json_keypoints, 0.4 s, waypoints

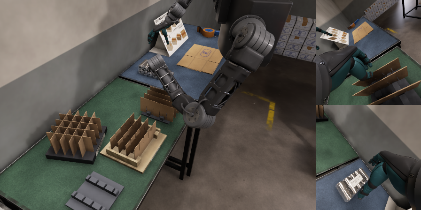R 374 -390 1047, 0 0 -100, 100 0 0, 96, tips 15 -12 123, 21 106 124, 4 106 125, -13 107 122. L 317 -53 937, 0 0 -100, 41 91 0, 14, tips 15 -32 124, 24 -61 125, 6 -61 125, -10 -40 66. Camera 353 1003 1678, 0 -77 -64, -100 -3 3
{"right": {"points": [374.2, -389.9, 1167.5, 316.2, -390.1, 1047.5, 432.2, -390.1, 1047.5], "thumb": [14.9, -11.9, 123.1], "index": [21.1, 105.6, 124.2], "middle": [3.9, 106.2, 125.3], "ring": [-12.6, 106.7, 121.6]}, "left": {"points": [317.0, -53.7, 1056.9, 324.2, -38.0, 937.0, 310.2, -68.8, 936.9], "thumb": [14.8, -32.2, 123.8], "index": [23.9, -61.2, 125.3], "middle": [6.3, -61.0, 125.2], "ring": [-9.9, -39.8, 65.6]}}

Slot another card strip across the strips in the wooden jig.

{"right": {"points": [374.3, -389.7, 1167.5, 316.3, -389.9, 1047.5, 432.3, -389.7, 1047.5]}, "left": {"points": [316.7, -52.2, 1037.1, 324.4, -37.5, 917.0, 310.1, -68.3, 917.1], "thumb": [14.9, -32.2, 123.8], "index": [23.9, -61.3, 125.3], "middle": [6.3, -61.1, 125.1], "ring": [-9.8, -39.8, 65.7]}}
